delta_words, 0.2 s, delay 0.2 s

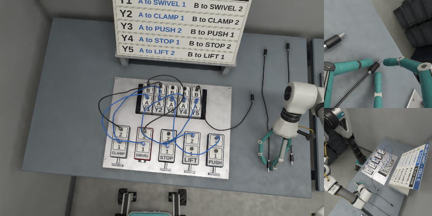R 391 1062 56, -12 71 -70, -91 -35 -20, 24, tips 0 -18 200, 16 9 200, -15 9 200. Base. Camera 1083, -1 97 24, 100 1 0

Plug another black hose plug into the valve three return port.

R down 9 away 1 tipaway 0 close 16t500507498i491494497m509495497 B500500500
